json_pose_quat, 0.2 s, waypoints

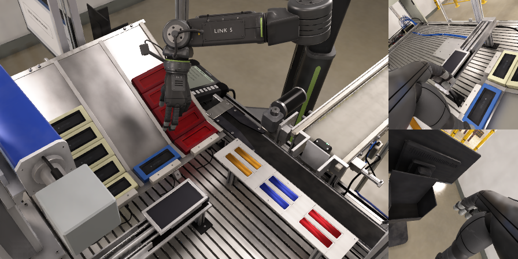R 568 22 334, 0 0 -100, 100 0 0, 81, tips 13 -10 103, 18 89 104, 3 90 105, -11 90 102, -24 88 86. L 418 622 271, 25 1 -97, 29 -96 6, 67, tips 13 1 104, 19 -79 105, 5 -79 105, -9 -34 56, -18 -33 50. Camera 329 1257 965, 1 -65 -76, -100 -6 4
{"right": {"position": [0.568, 0.022, 0.334], "rotation": [0.000, 0.707, 0.707, 0.000], "gripper": 0.081, "thumb": [0.013, -0.010, 0.103], "index": [0.018, 0.089, 0.104], "middle": [0.003, 0.090, 0.105], "ring": [-0.011, 0.090, 0.102], "little": [-0.024, 0.088, 0.086]}, "left": {"position": [0.418, 0.622, 0.271], "rotation": [0.012, 0.981, 0.149, 0.126], "gripper": 0.067, "thumb": [0.013, 0.001, 0.104], "index": [0.019, -0.079, 0.105], "middle": [0.005, -0.079, 0.105], "ring": [-0.009, -0.034, 0.056], "little": [-0.018, -0.033, 0.050]}}

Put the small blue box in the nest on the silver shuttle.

{"left": {"position": [0.428, 0.633, 0.261], "rotation": [0.013, 0.966, 0.223, 0.133], "gripper": 0.065, "thumb": [0.013, 0.000, 0.104], "index": [0.019, -0.078, 0.105]}}
